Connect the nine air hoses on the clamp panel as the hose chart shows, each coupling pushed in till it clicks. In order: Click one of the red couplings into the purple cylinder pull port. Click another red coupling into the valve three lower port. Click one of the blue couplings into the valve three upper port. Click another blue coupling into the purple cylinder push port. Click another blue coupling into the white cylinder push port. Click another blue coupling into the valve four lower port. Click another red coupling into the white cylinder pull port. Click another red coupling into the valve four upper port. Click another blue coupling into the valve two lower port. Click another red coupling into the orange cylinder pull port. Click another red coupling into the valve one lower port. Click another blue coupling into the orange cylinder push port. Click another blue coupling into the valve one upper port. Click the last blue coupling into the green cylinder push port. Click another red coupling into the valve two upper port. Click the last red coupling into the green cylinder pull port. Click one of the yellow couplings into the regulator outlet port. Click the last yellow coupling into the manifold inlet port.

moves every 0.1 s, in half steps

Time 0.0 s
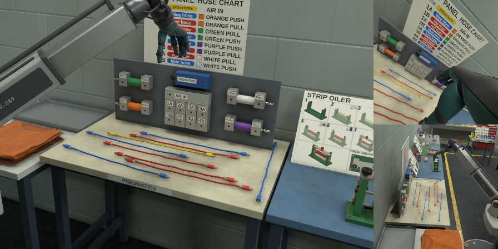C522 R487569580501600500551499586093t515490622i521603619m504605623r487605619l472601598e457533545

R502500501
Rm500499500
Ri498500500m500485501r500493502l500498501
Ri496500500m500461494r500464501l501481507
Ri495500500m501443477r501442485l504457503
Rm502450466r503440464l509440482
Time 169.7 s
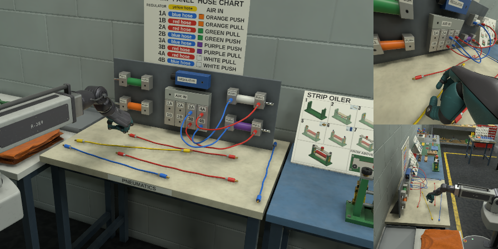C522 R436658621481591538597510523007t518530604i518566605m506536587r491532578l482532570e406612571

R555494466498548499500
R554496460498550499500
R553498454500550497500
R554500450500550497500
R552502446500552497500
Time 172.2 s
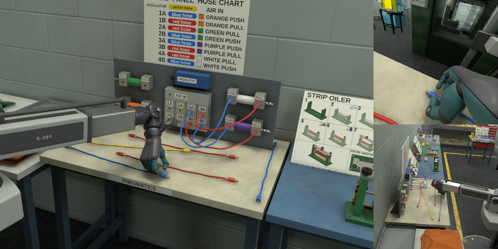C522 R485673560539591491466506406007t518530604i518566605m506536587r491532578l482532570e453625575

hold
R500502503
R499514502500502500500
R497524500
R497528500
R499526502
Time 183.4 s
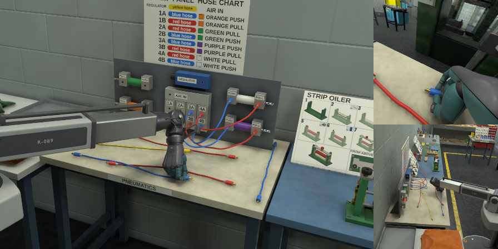C522 R505678557536593494468506405000t513537604i519558602m507532569r492528563l483531556e472629573

Rr500501500
hold
Rt505521486i504482486l500500501
Rt502510494i502491495r500500499
Rt500499500i500501500l500500499
hold
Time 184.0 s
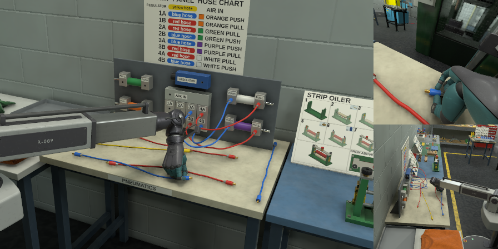C522 R505678557536593494468506405000t512537605i521559603m507533570r492529564l483531556e472629573

Rt501499500
Rt501499500i499500500
Rt500498500i499501500
Rt500494500i499505501m500500503r500500502l500500502
Rt502493501i499506502m500502506r499500507l500500508
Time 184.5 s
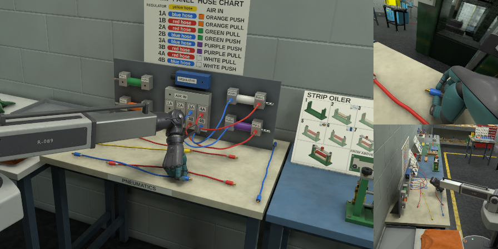C522 R505678557536593494468506405000t513533605i518562603m507533571r493529564l483531556e472629573

Rt504496499m499502508r499500506l500499508
Rt504499499i500501501m499502511r499502510l500500506
Rt503501499l500501503
Ri500499500m500501503r500502506l500501503
Rm500501503r500501503l500502507
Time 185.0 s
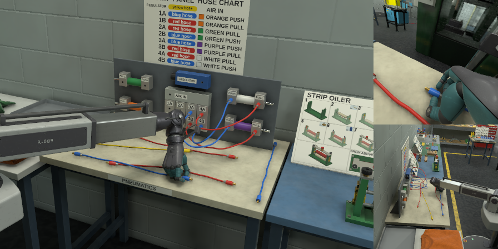C522 R505678557536593494468506405006t517529604i518566605m506535583r491531576l482531565e472629573

Rm500501503
R499482502
R499460502m500501502
R499448502498508496500
R499450504496518492500
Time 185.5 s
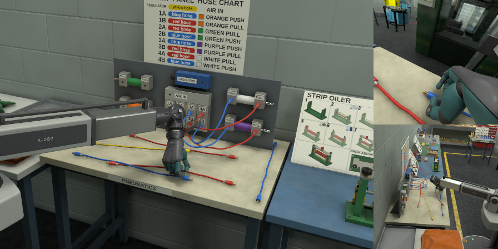C522 R505671557537593493467506406007t518530604i518566605m507536586r491531578l482532570e472623573

R498482506496518492500
R499526504
R502538501
R502520501
hold
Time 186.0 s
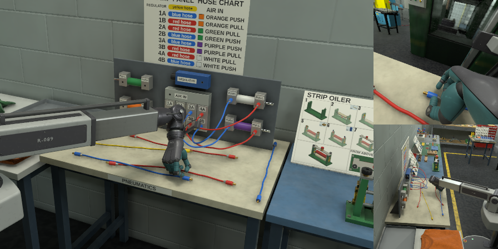C522 R505673558539591488460505409007t518530604i518566605m507536586r491531578l482532570e473626575

hold
R501512498500494500500
R502524497500490500500
R501530498500490500500
R500526500
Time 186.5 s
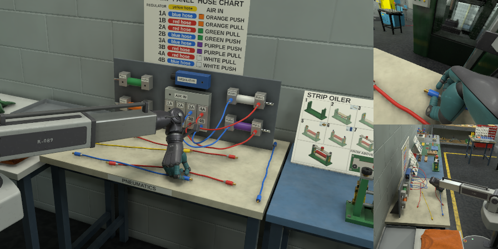C522 R505677558540591490464506407007t518530604i518566605m507536586r491531578l482532570e472629574

R500518500
R502510501
hold
R502508504i499501502
Ri499502503
hold
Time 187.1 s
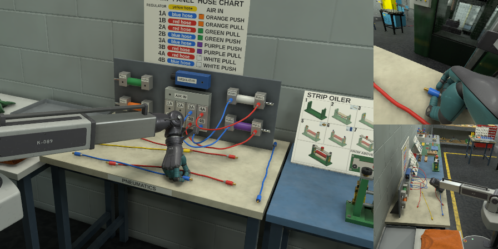C522 R505678557540591490465505406006t518530604i518564603m507536586r491531578l482532570e472631574

Rt499502500i499501503
Rt500505500i500497501
hold
Rt500504500i500497501
Rt500501500i500501501
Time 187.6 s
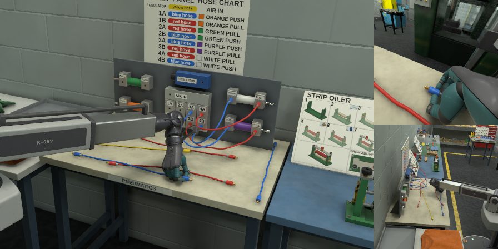C522 R505678558540591490465505406000t518534604i519561603m507536586r491531578l482532570e472631574

Rt501509495i502491496m500499498r500499498l500500499
Rt502520488i504481488m500498496r500499496l501499496
Rt503527481i505476480m500498496
Ri505477481m500498496r500499496l502499496
Rm500498496r500499496l502500496
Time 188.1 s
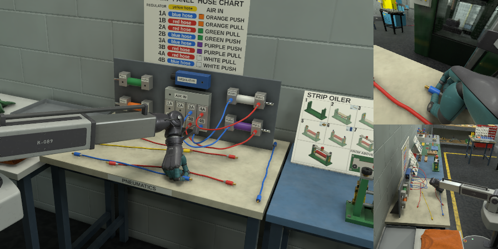C522 R505679558540591491465506406000t519536603i519559602m507534581r492530574l483531565e472631574

Rt503526481m500499496r500499496l501500496
Rm500499496r500499496l501499496
Rm500499496r500499496l500499496
R502502501i506477481m500499496r500499496
R502482504499498502500m500499496r500499496l500500498
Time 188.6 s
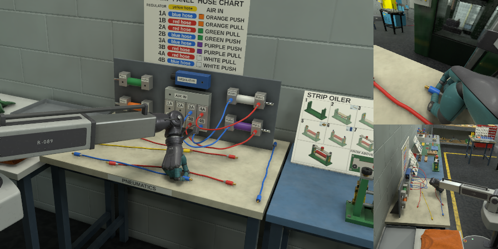C522 R505678558540591491465506406000t519537603i519559603m507532575r492528568l483530559e472631574

R501458508499494502500m500499496r500500496l500501498
R498428526497486500500t503524481i506477481m500500496r500500496
R498412543493476500500t502521485i505480485m500500496r500500496l500501498
R495408561490470500500t501516489i503484489m500500496r500500496l500500498
R494414572490466500500m500500498
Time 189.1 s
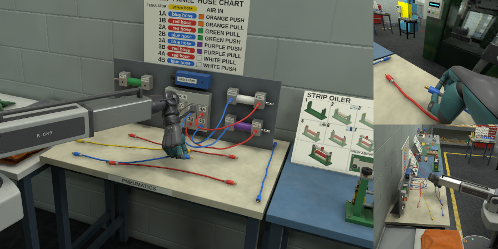C522 R504659568541591493483501401000t518537604i520559603m507532569r492528563l483531555e467617581

R491418585493464500500t502519487i504481487l501500501
R487424589497462498500t503521484i504479484m500501501
R482426596500464497500t503524481i504477481
R480430599500466497500t504526479i506476479
R477438600501466498500r500501499
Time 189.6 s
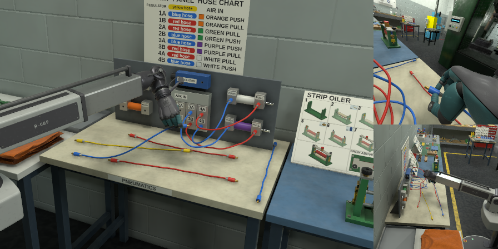C522 R500639592542590504515498401000t518537604i519559603m507533570r492528563l483531555e456600597

R475444603506466499500
R472450606507466500500l500500502
R471456608507466500500
R471466612506462502500
R472480610506458502500
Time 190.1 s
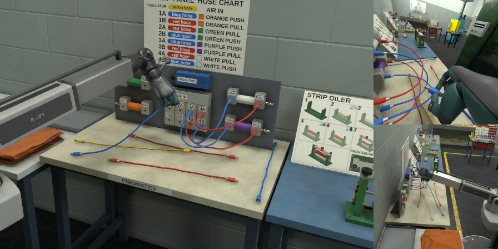C522 R492628618538590519542502409000t518537604i519559603m507533570r492529563l483531556e445589612

R477504600502454501500
R482528583497450500500
R493556561491448499500
R501576540489450495500
R509590521487452493500
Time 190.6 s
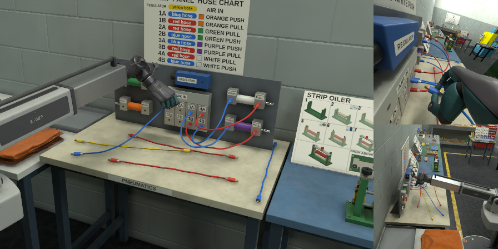C522 R488639639528592529579496438000t518537604i519559603m507533570r492529563l483531556e438597618

R515596513487456491500
R522598511487460488500
R525592513488466489500
R525570520493478493500
R521548525496486495500
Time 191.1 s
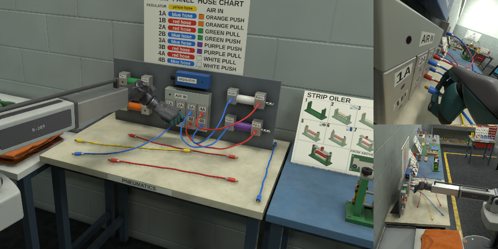C522 R493659643527592528592484463000t518537604i519559603m507533570r492529563l483531556e439618615

R514524518
hold
R503502500t503523482i505479484l501500500
Rt502519486i504482488m500499498r500499498l501500498
Rt502515489i503486491
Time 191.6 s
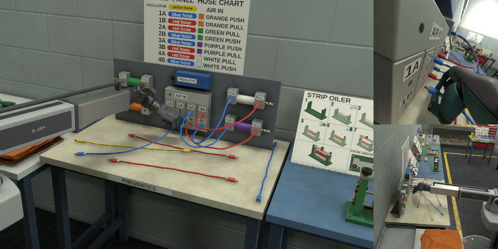C522 R495663645527592528592483466000t518536604i519559603m507532569r493529563l483531555e441622616

Rt501512491i502488493m500500499
R501498498m500500501r499500500l500500501
hold
hold
hold
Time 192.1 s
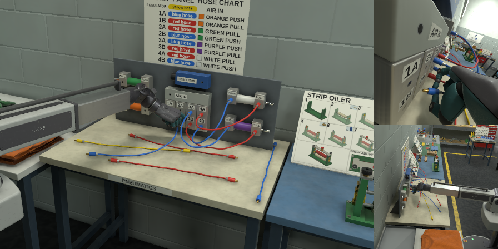C522 R495662645527592528592483466000t516537604i526558603m507532569r492528563l483531555e441621616

Rt504513491i495489492m500501500l501500502
hold
hold
hold
hold
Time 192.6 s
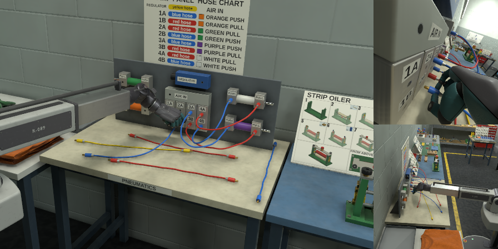C522 R495662645527592528592483466000t518536604i520559603m507533570r492528563l483531556e441621616

hold
hold
Rt503513491i501488493
R500500503497502500500
R500500507493508503500
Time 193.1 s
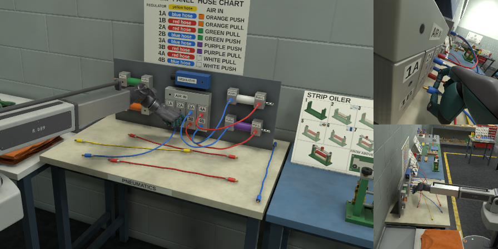C522 R495662645527592526592483465000t519536604i526558603m507533570r492528563l483531556e441621617

R499500512493510503500i496487491
R502500511
R503500510
R504500508t503513491i499487492
R503500507
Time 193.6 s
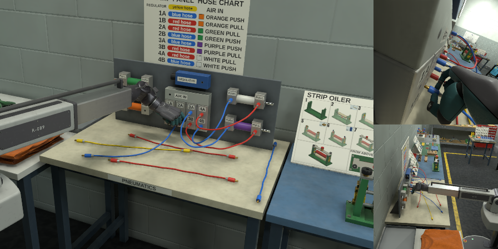C522 R495662648527593523591483462000t519536604i520559603m507533570r492528563l483531556e442621622

R504500508t503515491r500501499
R505500511t503517489i503485491
R505500514t503520486i504483488
R504500515t504522484i505480485
R505502516t505524482i506478483
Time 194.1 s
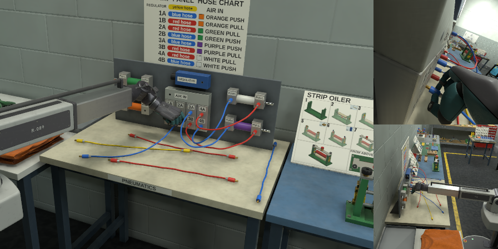C522 R495662648528593523591483461000t518536603i519559603m507533570r492529564l483531556e442621623

R506502519t503526480i506476479
hold
hold
Ri506477480
hold
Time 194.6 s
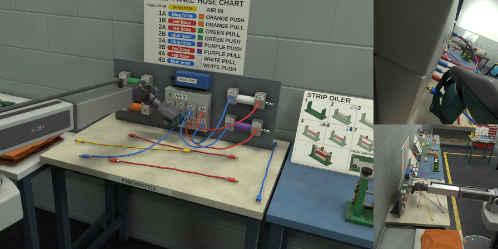C522 R495662649528593524590483461000t515537604i519558602m507533570r492529564l483531556e442621623

hold
hold
hold
R501504508
R498504503
R497504500
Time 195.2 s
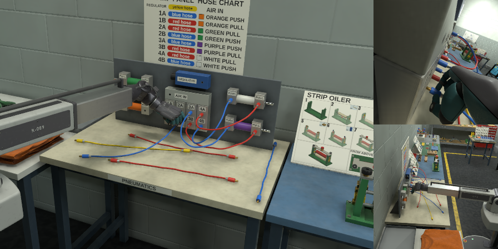C522 R495662649528593524591483461000t515537604i519558602m507533570r492529564l483531556e442621623

R496502495
R495500489
R497500488t505524480i505478483
R500500490t504521484i504482487m500500499r500500498l500500499
R502500494t504517487i503485490m500499498r500499497l500500498
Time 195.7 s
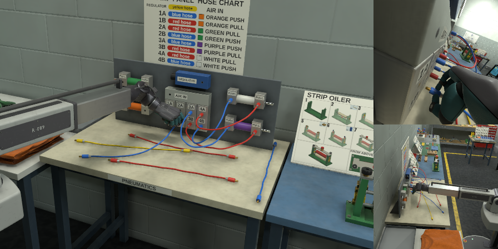C522 R494662647528593523591483462000t515537605i519558603m507532569r492529563l483531556e441621621

R502500497t503512491i502489494r500499498
Rm500500499l501500500
R501500498m500501501r499501500l501500502
hold
hold
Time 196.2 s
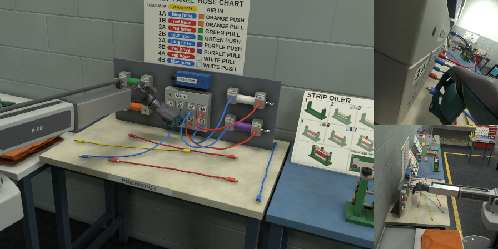C522 R494662646527593523591483462000t516537604i519559603m507532569r492529563l483531555e441621620

hold
R499496504
R499494509
hold
R500498503
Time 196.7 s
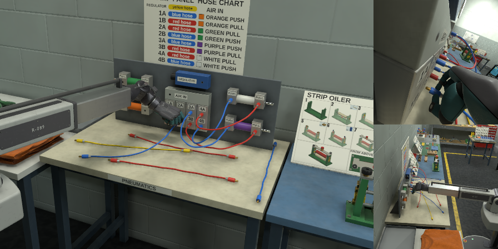C522 R494662648527593523591483462000t516536604i519559603m507532569r492529563l483531556e441620622

hold
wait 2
R503502500
R503502502
R504500505t502512492i502488492
R504500505
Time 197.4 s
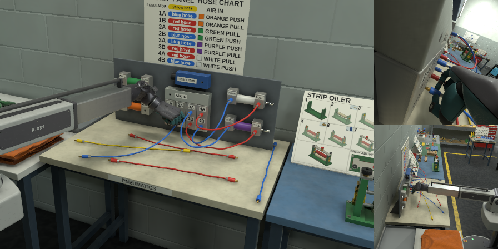C522 R494662648527593523591483462000t515536604i522559603m507532569r492529563l483531556e441621622

R504500505
R505502506
R505502506
Rt505515490i498488492r500500499
Rt507517488i499486491
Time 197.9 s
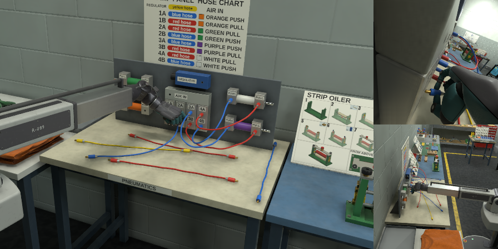C522 R495662649527593523591483462000t512537604i522558602m507532569r492529563l483531556e442621623

Rt508520485i500483488
Rt509522482i504480484
R503500502t509524479i505478481l501500501
Rt509525478i505477480
hold
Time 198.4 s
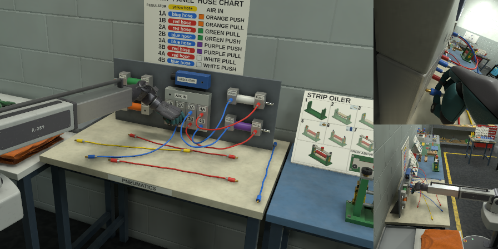C522 R495662649528593523591483462000t513537604i520558603m507532569r492529563l483531556e442621623

R501500498
R499500494499502502500
R504502491499508502500
R509502491500514500500t507522482i504480484
R507502493t506519486i503483488m500499499r500500498l500500499
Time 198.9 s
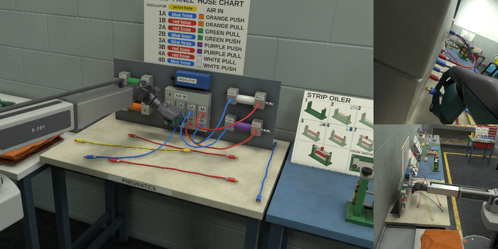C522 R496662648529593522588483456000t515537605i520558603m507532569r492529563l483531556e443621624

R502502497498504499500t505514489i502487491m500499498
R501500498t504512491i502489493m500500499
Rr499500500l501500501
hold
hold
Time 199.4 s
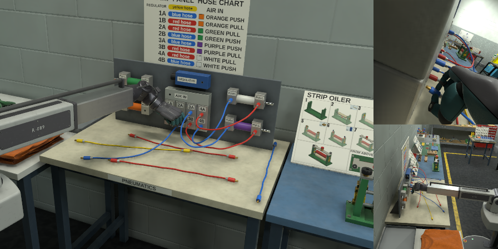C522 R496662647529593521588482456000t517536605i519559603m507532569r492528563l483531555e443621624

hold
Rm500501501l501500502
hold
hold
R491498479502502501500
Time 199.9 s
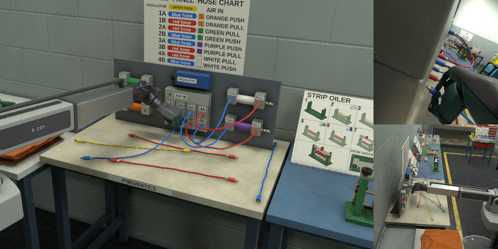C522 R496662647529593521588482456000t517536604i519559603m507533570r492528563l483531556e443621624

R477498456500506503500
R462506433502514504500
R454518420505526506500t502514491i503487492
R463528404507534510500t502516489i504484490
R485530398509536511500t502519486i504482487
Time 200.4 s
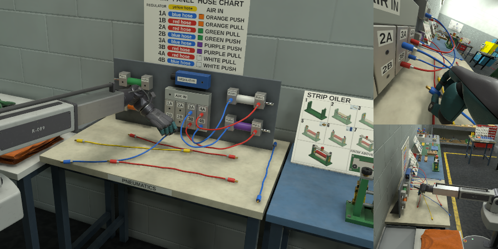C522 R487666627528594520578490439000t517536604i519558603m507533570r492528563l483531556e436622611

R511526392512534511500t503522484i505480485
R534518389512530511500t503524481i505479482
R548510389511528508500t505526478i506477480
R557504393508526506500
R567500401508530503500t504525480i505479482
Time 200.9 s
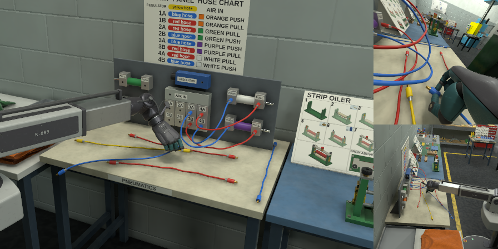C522 R497670599527594523560502420000t517537605i519558603m507533570r492528563l483531556e446623591

R573500410508534503500i505478481
R572512428504538501500t503522482i505480484
R566526447502536501500t503520484i504482486l501500500
R545540468500526500500t502517487i503484488
R522544486t501514489i503486490m500500499
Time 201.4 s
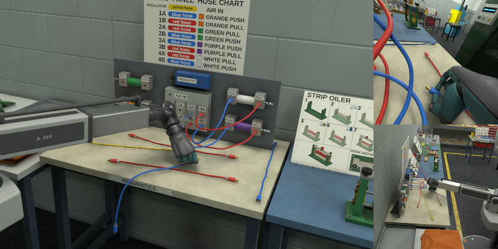C522 R513676584531593518536506407000t516537605i520558603m507533570r492528563l483531556e464626583

R508530496498504499500t501512492i502489493
hold
Rt501513491i502487492l501500501
Rt502516488i503485489
Rt503519486i503483487
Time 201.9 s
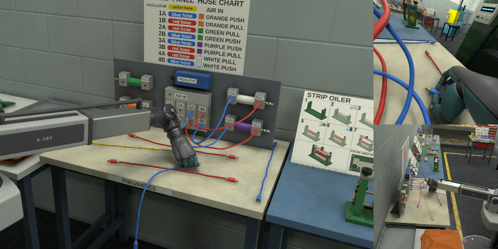C522 R513678584532593517536505407000t516536604i520558602m507532569r492528563l483531556e466629583

Rm500500501
hold
hold
Rt503521484i504481486
Rt504523481i505479483
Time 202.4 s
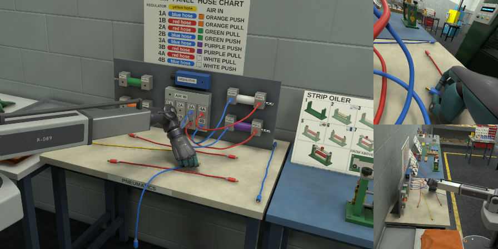C522 R513678584532593517536505407000t516536604i519558602m507532570r492528563l483531556e466629583

Rt504525479i505477481
Rt504526478i505477480
hold
Rm500500499
hold
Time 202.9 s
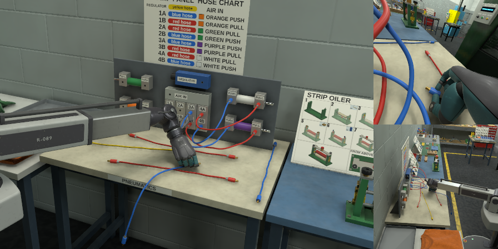C522 R513677584532593517536505407000t516537605i520558603m507532570r492528563l483531556e466629583

hold
hold
hold
hold
hold
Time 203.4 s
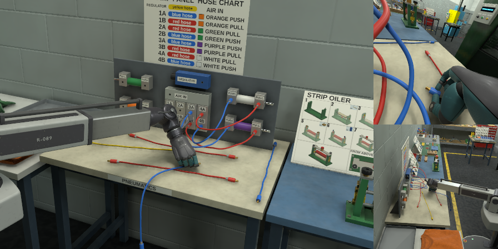C522 R513677584532593517536505407000t516537605i520558603m507532569r492528563l483531556e466629583

hold
hold
hold
hold
hold
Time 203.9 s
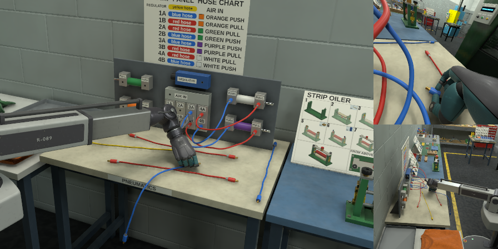C522 R513677584532593517536505407000t516537605i520558603m507532569r492528563l483531556e466629583

hold
hold
hold
hold
hold
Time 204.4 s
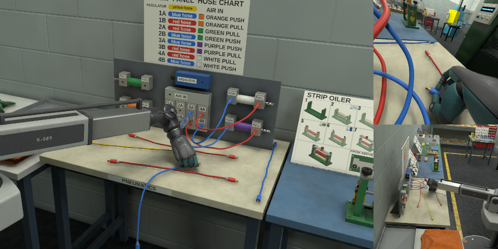C522 R513677584532593517536505407000t516537605i520558603m507532569r492528563l483531556e466629583

hold
hold
hold
hold
hold
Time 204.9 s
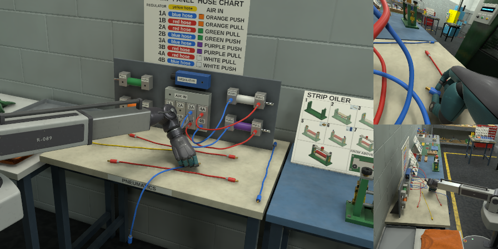C522 R513677584532593517536505407000t516537605i520558603m507532569r492528563l483531556e466629583

hold
hold
hold
hold
hold
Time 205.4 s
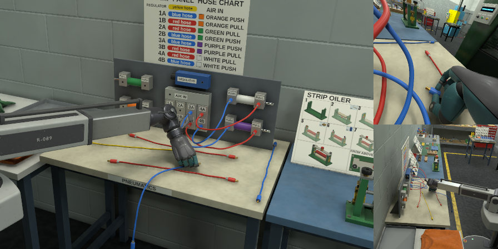C522 R513677584532593517536505407000t516537605i520558603m507532569r492528563l483531556e466629583

hold
hold
hold
hold
hold
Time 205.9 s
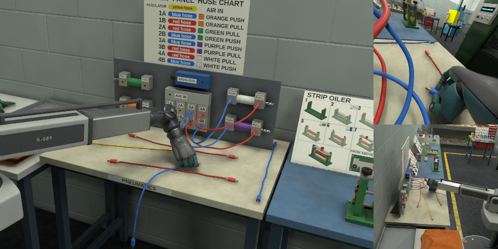C522 R513677584532593517536505407000t516537605i520558603m507532569r492528563l483531556e466629583

hold
hold
hold
hold
hold
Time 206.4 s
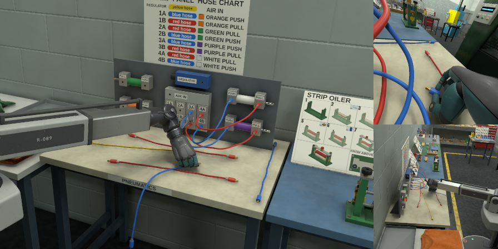C522 R513677584532593517536505407000t516537605i520558603m507532569r492528563l483531556e466629583

hold
hold
hold
hold
hold
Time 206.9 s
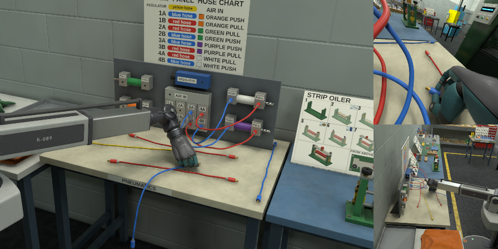C522 R513677584532593517536505407000t516537605i520558603m507532569r492528563l483531556e466629583

hold
hold
hold
hold
hold
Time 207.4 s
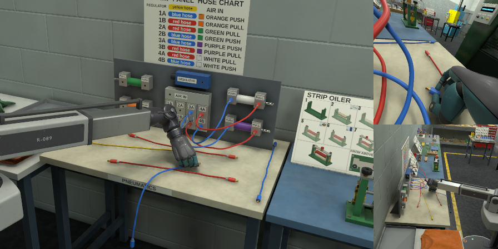C522 R513677584532593517536505407000t516537605i520558603m507532569r492528563l483531556e466629583

hold
hold
R500508503501500498500t502522482i504479483
R500510503502500497500t501518485i503482487
R499512502504500495500t500514489i502486491l501500500
R499514502502500494500t499509492i501490494
